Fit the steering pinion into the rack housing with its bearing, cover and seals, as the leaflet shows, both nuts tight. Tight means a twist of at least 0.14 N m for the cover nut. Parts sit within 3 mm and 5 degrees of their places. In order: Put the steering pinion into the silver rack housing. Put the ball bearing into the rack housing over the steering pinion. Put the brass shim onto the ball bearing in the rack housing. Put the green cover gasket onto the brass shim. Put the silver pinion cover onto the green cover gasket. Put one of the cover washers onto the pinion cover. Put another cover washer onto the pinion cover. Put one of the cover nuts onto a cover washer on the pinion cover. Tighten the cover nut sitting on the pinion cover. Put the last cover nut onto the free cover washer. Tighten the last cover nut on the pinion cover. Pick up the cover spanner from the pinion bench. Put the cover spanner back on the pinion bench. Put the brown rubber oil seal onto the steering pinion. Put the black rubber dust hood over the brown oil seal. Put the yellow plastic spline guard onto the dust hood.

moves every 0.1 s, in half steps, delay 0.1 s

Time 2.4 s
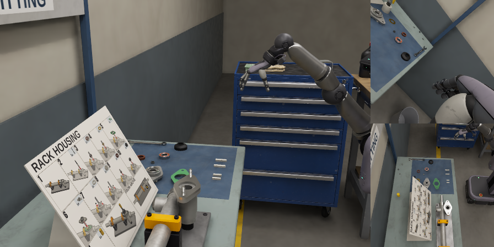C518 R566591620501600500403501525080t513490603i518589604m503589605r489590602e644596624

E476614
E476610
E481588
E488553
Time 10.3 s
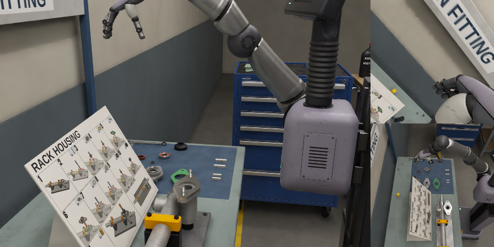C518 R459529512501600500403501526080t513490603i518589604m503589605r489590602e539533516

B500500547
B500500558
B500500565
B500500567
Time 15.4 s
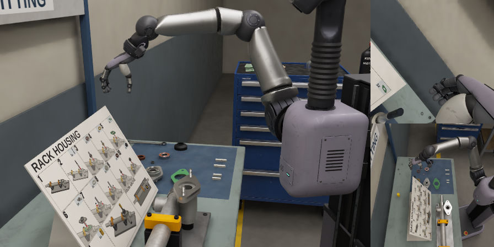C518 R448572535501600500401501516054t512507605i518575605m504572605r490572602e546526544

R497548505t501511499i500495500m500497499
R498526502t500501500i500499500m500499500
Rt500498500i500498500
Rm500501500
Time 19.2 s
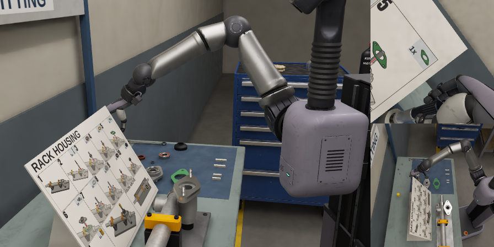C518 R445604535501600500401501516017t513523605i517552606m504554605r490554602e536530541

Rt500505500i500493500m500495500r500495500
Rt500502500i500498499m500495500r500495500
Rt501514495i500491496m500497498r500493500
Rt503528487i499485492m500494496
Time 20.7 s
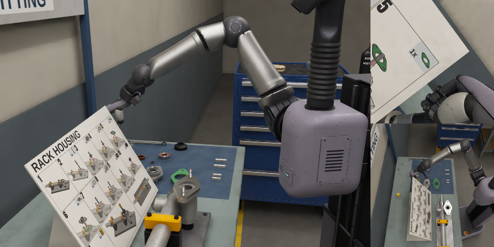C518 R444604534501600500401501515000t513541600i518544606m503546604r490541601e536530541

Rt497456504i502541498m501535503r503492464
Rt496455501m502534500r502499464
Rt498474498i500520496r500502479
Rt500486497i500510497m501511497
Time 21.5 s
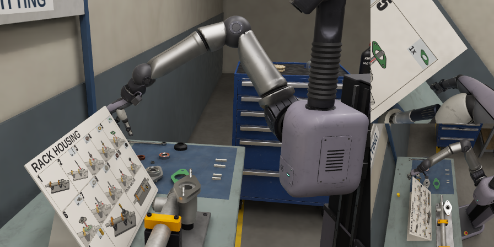C518 R445604535501600500401501516080t513492604i520585606m505588605r492533556e536530541

R505498503t500512500i500494499m500488500
R505498503t500512500m500488500
R503498503t500513500i500492499m500488500
R503498503t500512500i500490500m500488500
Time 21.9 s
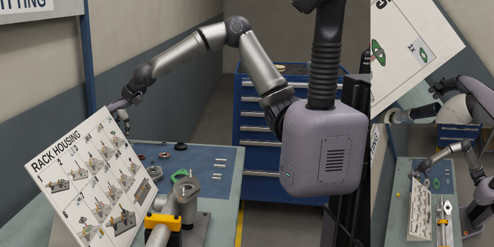C518 R445604536501600500401501516055t513506604i520576606m505573605r491533556e537530542

R503498503t500505500i500489500m500495500
Rt500503500m500496500
Rt500502500i500495500
R502498498t500504499i500498499m500497499
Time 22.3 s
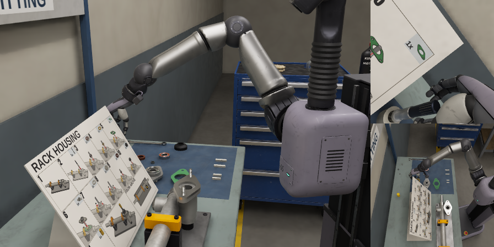C518 R445604537501600500401501516034t513516605i520564606m505563605r491533556e537530542

Rt501515496i499492498m500492497r500500498
Rt500504499i500496499m500498499r500500499
Rt501510498i500493499m500495499r500501498
Rt499492502i501503501m500504502r500500501
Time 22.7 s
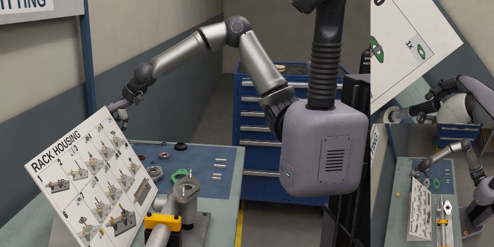C518 R445604536501600500401501516018t513526602i519558604m505557603r491533554e537530542

hold
Rt499497502i500500501m500500502
Rt500504500i500496500m500496500
Rt500506500m500495500
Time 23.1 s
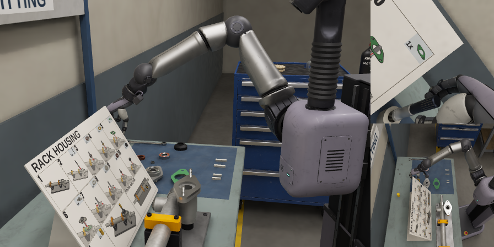C518 R445604536501600500401501516026t512520604i520559605m505559605r491533555e537530542

Rt500505500i500495500m500495500
Rt500504500i500496500m500495500
Rt500504500i500495500m500495500
Rt500501500i499500500m500495500
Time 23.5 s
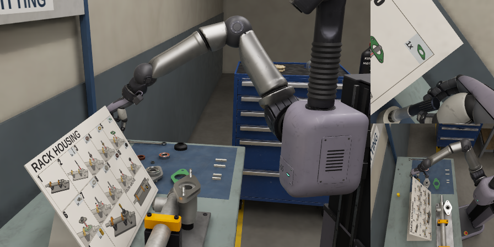C518 R445604536501600500401501516014t513526605i520554605m505553605r491533555e537530542

Rt500499500m500495500
Rm500495500
Rt500506499i500497500m500499499
Rt501512497i500494499m500497498r500501498
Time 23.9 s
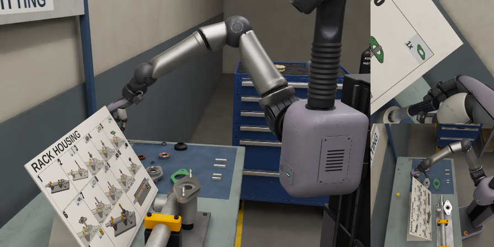C518 R445604536501600500401501516012t512526605i519554605m505548606r491533555e537530542

Rt501512496i500494498m500497497r500500497
Rt501512496i499492497m500495497
Rt501513495i498490496m500495497r500500498
R502496498t501514495r500500498
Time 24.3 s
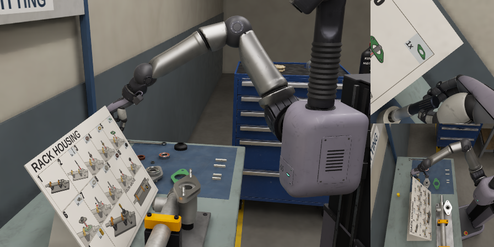C518 R445604536501600500401501516007t513529604i520554606m505546604r491534553e537530542

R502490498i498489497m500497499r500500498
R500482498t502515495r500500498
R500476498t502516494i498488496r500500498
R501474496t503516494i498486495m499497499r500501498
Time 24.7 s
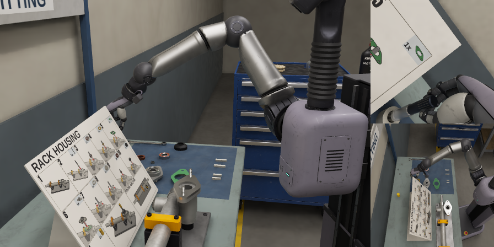C518 R445603537501600500401501516004t512531604i520554606m505543603r491534550e537530542

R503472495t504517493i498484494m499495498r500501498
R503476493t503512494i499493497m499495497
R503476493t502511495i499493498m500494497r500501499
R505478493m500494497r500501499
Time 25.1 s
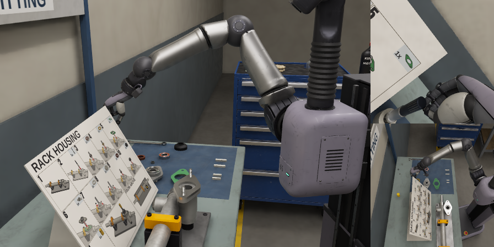C518 R445599537501600500401501516000t513540600i519547604m504542603r491535548e539529543

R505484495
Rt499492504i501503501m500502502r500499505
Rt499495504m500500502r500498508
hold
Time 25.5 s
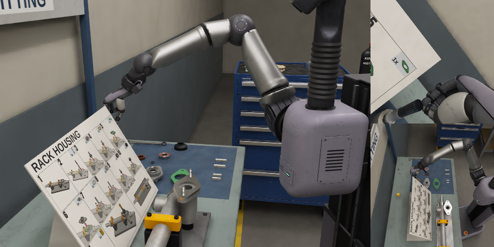C518 R445596536501600500401501516000t513538602i519548605m505543604r491535550e540529543

Rt499498501i500499500m500501500
Rt500503498i499497499m500499499
R502500498t500499500i500502501m500497497
Rt499484503i499515503m499491488
Rt498467504i498525503m499489474
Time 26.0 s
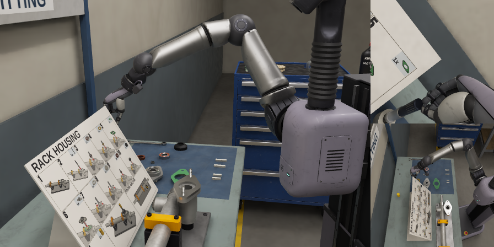C518 R445596536501600500401501516000t514537603i520550606m505542603r491534555e540529543

Rt498461501i496531499m500495465
Rt500469498i496526496m501502472
Rt501480496i495516496m501503487
Rt501489497
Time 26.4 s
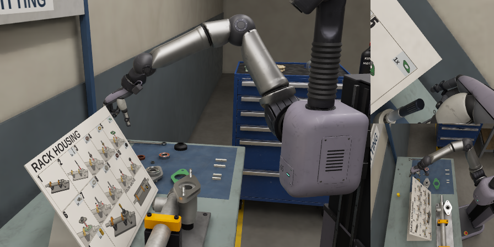C518 R445596536501600500401501516050t512497605i516585606m505535566r491534555e540529543

Rm500501498
Rt500505501i499498501
R499500496i500492502
R498504492t500509502i500490503m500500498
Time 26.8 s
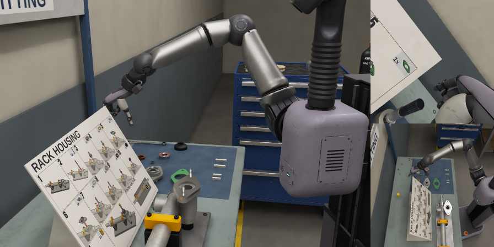C518 R445596536501600500401501516056t513493604i513588604m505536563r491534555e540529543

R498506490t500503500i500498500m500500499
R498506490t500509500i500495499
R500510492t500509500i500494499
R501514494t500510500
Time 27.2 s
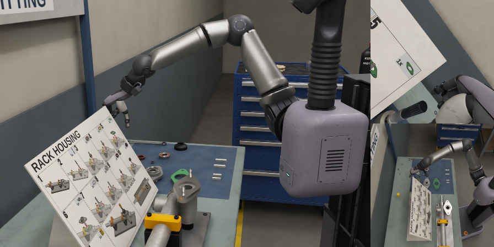C518 R445598535501600500401501516042t513502605i513577607m505536562r491534555e539529542

R502518498t500509500i500493499
R500518498t500508499i500491499
Rt500500499i500496500
Rt500506499i500493499m500500499r500500499
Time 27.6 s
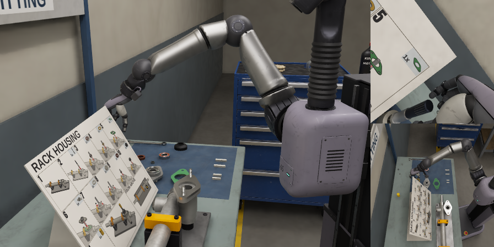C518 R444601535501600500401501516026t513512605i513567605m505536562r491534555e537529541

Rt500501500i500498500m500500501r500500501
Rt500504500i500496500m500500501
Rt500506500i500493500m501500500r501500500
Rt500501500i500499500m501500500r500500499
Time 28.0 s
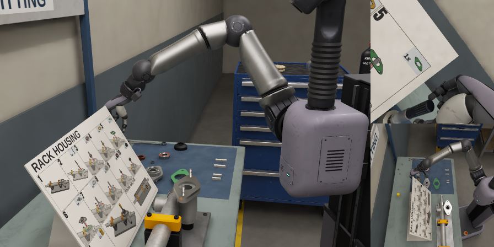C518 R444601535501600500401501516022t513515604i513563605m505536562r491534556e537529541

Rt500506499i500494499m500500499
Rt500499500i500503500m499500500r499500500
Rr500500501
R499498496m500500501
hold
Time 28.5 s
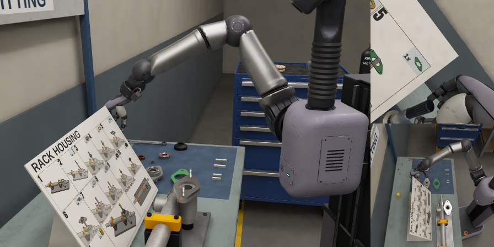C518 R444601535501600500401501516018t513518604i513561605m505536562r491534555e537529541

hold
hold
Rt500505500i500496500
hold
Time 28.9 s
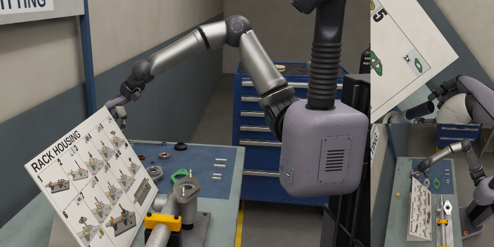C518 R444601534501600500401501516020t513517604i513563605m505536563r492534556e537529541

Ri500496500
Rt500504500i500496500
Ri500496500
Rt500503500i500496500
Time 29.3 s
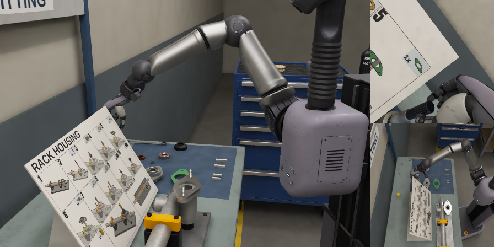C518 R444601534501600500401501516012t513522604i513558605m505536563r492534556e537529541

Rt500503500i500496500
Rt500503500i500496500
Rt500503500i500496500
Rt500501500i500496500
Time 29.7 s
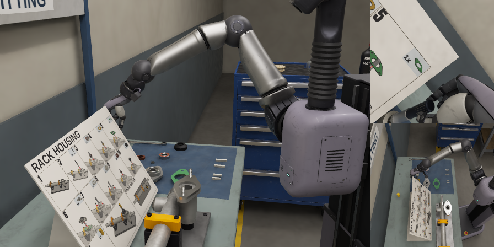C518 R444601534501600500401501516006t513525604i513553605m505536563r492534556e537529541

Rt500503499i500496499r500500499
Rt501511496i502490496m500500498r500500498
R502500498t502518493i503484493m500500497r500500497
Rt502519493i503483493
Ri503482493m500500497r500500498
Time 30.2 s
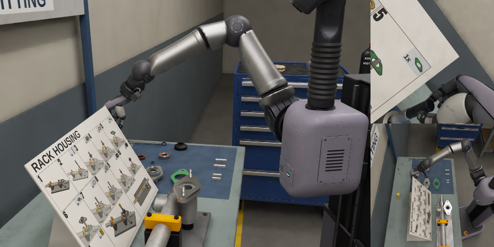C518 R444601534501600500401501516004t513527604i514551605m505536560r492534553e537529541

Rt501519493m500500497r500500498
R502494498i502481492r500500498
R502490498t502520492i500480491m500500497r500500498e504502509
R502484500r500500498
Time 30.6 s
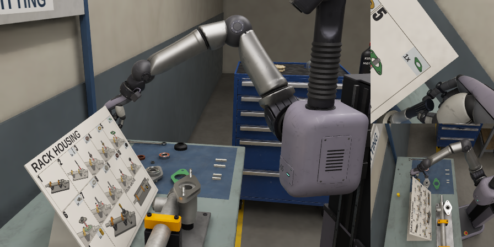C518 R444601535501600500401501516002t512528604i522550605m505536557r492534551e537529541

R504478501t507519492m500500497r500500498
R504476501500500502500t507521492i503482492r500501498
R504476501
R502474502m500501499r500501499
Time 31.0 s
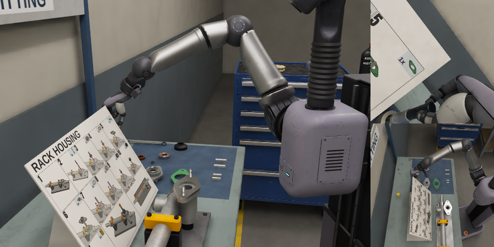C518 R444598535501600500401501516004t514527604i513550605m505537554r492534549e538529542

R500474502
R500478502
Rt501521491m500501499r500501499
hold
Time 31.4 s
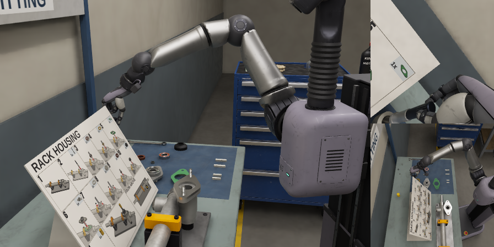C518 R444595536500600500401500516004t515527604i513550605m505537553r492535548e539529543

hold
hold
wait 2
R506496499
hold
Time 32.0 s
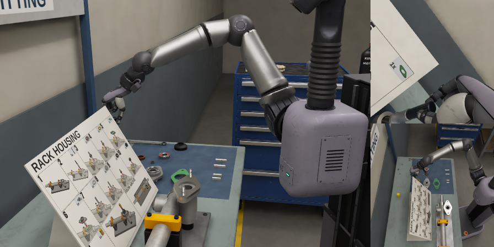C518 R444595536501600500401500516004t514527604i513551605m505538553r492536547e539529543

hold
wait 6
Rt501520492
hold
hold
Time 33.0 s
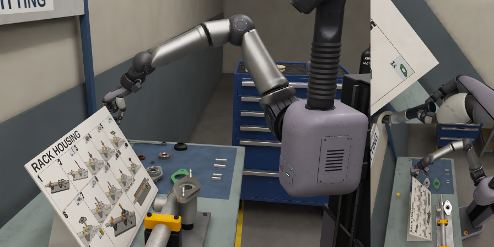C518 R444595536500600500401500516004t514527604i513551605m505538553r492536547e540529543

hold
hold
R502484498
R502472498
R502464498
